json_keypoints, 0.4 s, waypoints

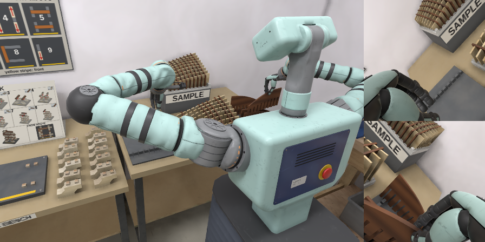R 473 -349 199, 4 0 -100, 100 2 4, 2, tips 13 31 105, 19 44 106, 3 47 105. L 461 241 221, 1 0 -100, -100 0 -1, 12, tips 13 -27 105, 18 -51 105, 3 -52 105. Base. Camera -317 493 658, 77 -36 -52, -40 -91 4
{"right": {"points": [468.4, -349.4, 319.0, 462.0, -349.5, 198.7, 483.7, -349.1, 199.5], "thumb": [12.5, 31.1, 104.6], "index": [18.7, 44.3, 105.9], "middle": [3.2, 46.5, 105.4]}, "left": {"points": [460.3, 241.0, 341.3, 445.3, 240.9, 221.2, 477.1, 240.9, 221.4], "thumb": [13.0, -27.1, 105.0], "index": [18.3, -51.3, 105.0], "middle": [3.1, -51.8, 105.2]}, "base": [0.0, 0.0, 0.000]}

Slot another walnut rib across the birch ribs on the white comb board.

{"right": {"points": [471.7, -331.1, 327.1, 466.4, -331.3, 206.8, 486.3, -329.3, 207.6], "thumb": [13.5, 42.6, 100.2], "index": [17.4, 36.4, 102.9], "middle": [3.6, 42.5, 103.2]}, "left": {"points": [459.9, 240.5, 341.2, 445.1, 240.8, 221.1, 477.2, 241.1, 221.4], "thumb": [12.2, -27.7, 105.0], "middle": [3.0, -52.1, 105.5]}, "base": [0.0, -0.5, 0.000]}
